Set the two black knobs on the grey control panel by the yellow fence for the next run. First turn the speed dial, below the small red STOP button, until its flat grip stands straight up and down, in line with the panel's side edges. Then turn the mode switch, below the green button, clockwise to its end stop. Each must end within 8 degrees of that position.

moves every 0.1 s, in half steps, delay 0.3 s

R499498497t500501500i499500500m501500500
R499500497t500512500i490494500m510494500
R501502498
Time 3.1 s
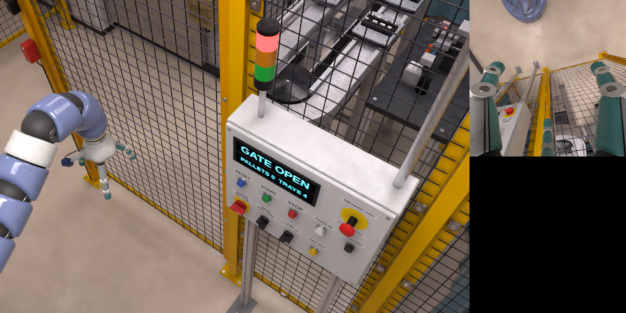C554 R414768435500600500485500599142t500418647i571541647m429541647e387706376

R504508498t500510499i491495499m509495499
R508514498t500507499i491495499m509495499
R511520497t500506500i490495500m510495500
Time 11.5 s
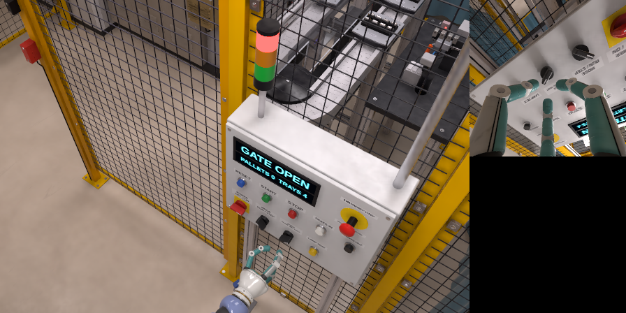C554 R533824397559500581464410526032t500476646i521512645m479512645e452824286

R506498513498500496500i501500500
R506500513
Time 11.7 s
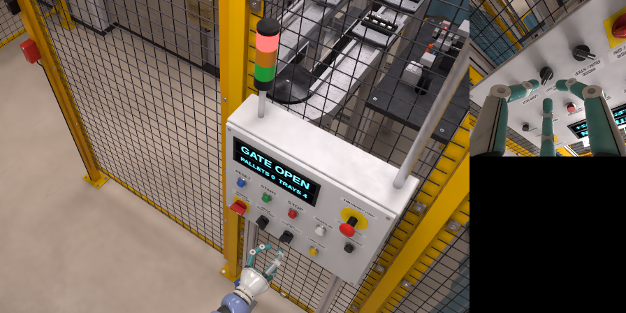C554 R534823398559500581463411527034t500475646i521513646m478512646e453824288

R508500514
R509500512497500498500
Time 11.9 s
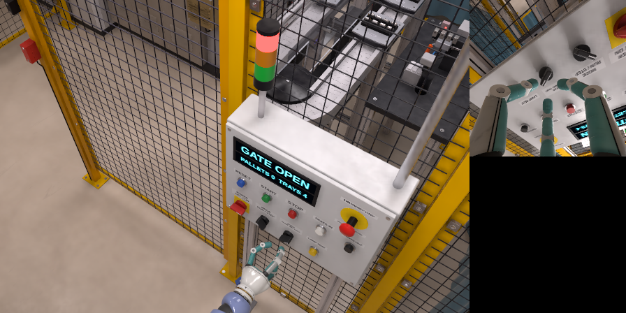C554 R534823400559500581462411527036t500474646i522513647m477513647e453823290

R509500512
R507498511
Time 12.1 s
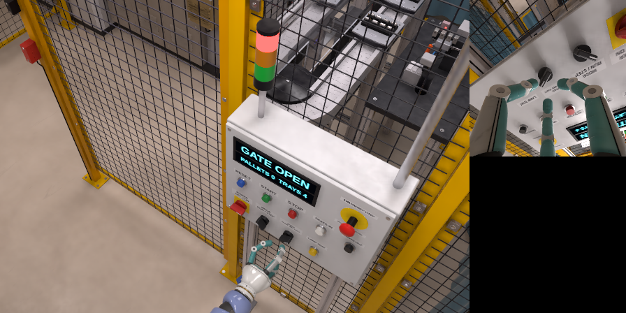C554 R535823401559499581462412527036t500474646i523513647m477513647e453823291

R506496513499500497500
R505496515
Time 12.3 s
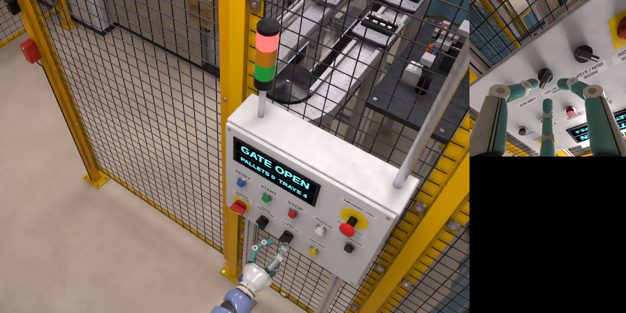C554 R536823401559500581461412528037t500474646i523513647m477513647e454822292

R505496515499500497500
R505496515
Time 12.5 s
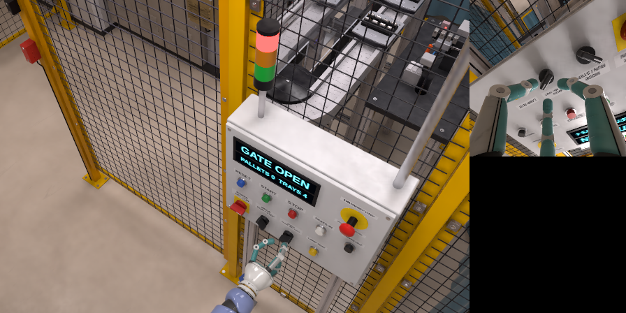C554 R537823402559500581461412528037t500474646i523513647m477513647e454822293

R506498513
R506500513498500499500
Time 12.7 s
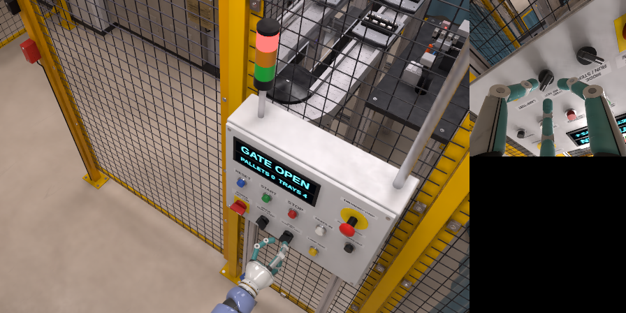C554 R537823403559500581460413529037t500474646i523513647m477513647e454822294

R506500513
R506500513
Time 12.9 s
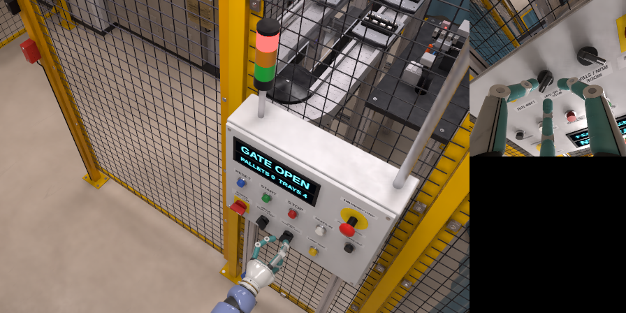C554 R538823404559499581460413529037t500474646i523513647m477513647e454821296

R506498513
R506498513
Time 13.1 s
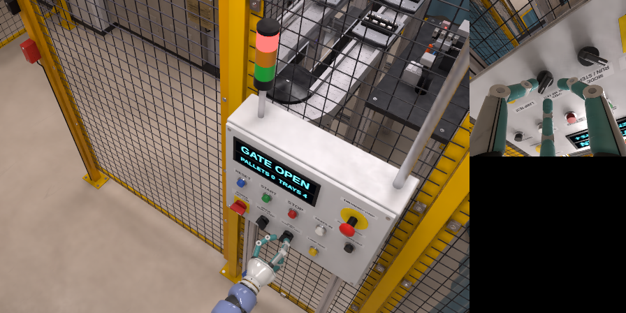C554 R539822406559499581459413529037t500474646i523513647m477513647e455820298

R507496511
R506496510
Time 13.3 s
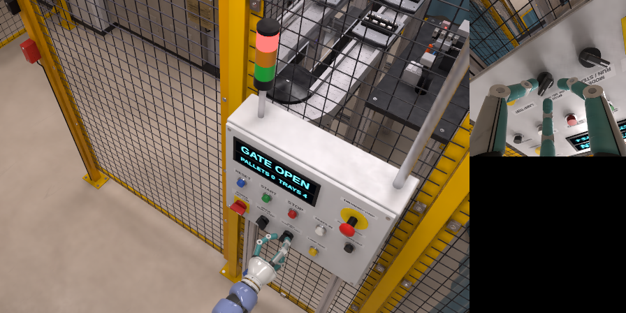C554 R540823407559500581459413529037t500474646i523513647m477513647e455820299

hold
hold
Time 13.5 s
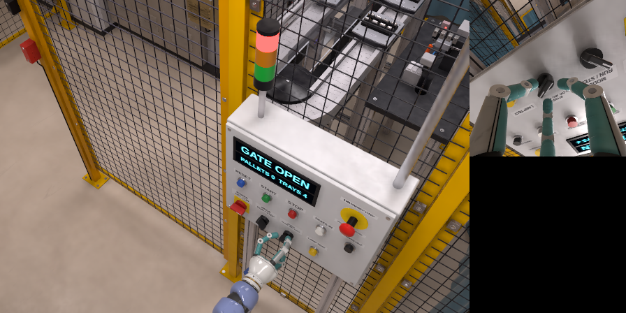C554 R540823407559500581459413529037t500474646i523513647m477513647e455820300

hold
hold
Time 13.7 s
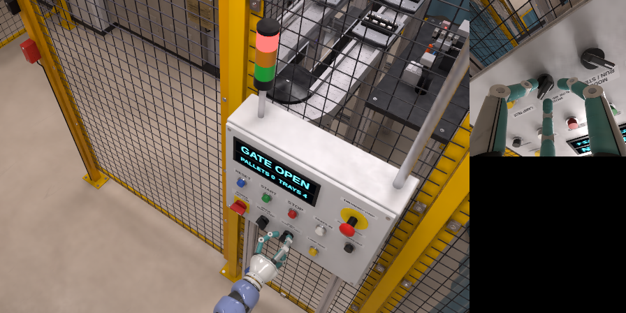C554 R541823408559500581459413529037t500474646i523513647m477513647e455819301

Rt500505500i495497500m505497500
hold
